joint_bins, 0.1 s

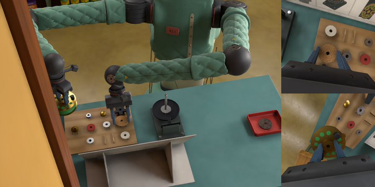R joints 105 68 -87 106 -80 105 -110, 699 -458 145, 0 0 -100, 50 86 0, 37. L joints 111 4 -105 102 82 -85 -63, 695 -212 31, 44 16 -88, 32 -95 0, 53. Torso joints 454. Camera 1808 104 1514, -65 -13 -75, -16 99 -4

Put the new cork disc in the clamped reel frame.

128 128 128 128 128 128 128 62 129 128 129 128 129 127 127 117 128
